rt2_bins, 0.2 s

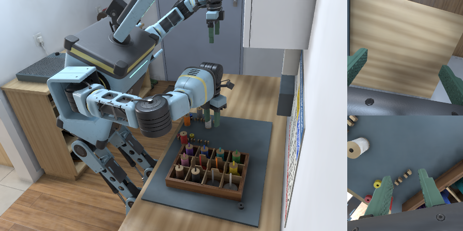R 478 -58 105, 1 -1 -100, 86 -51 1, 40. L 401 344 309, 0 0 -100, 0 100 0, 110. Base. Camera 700 -957 751, -33 77 -55, 94 33 -9

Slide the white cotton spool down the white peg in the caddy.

0 114 159 123 128 128 128 162 128 128 128 128 128 128 0 128 128 128
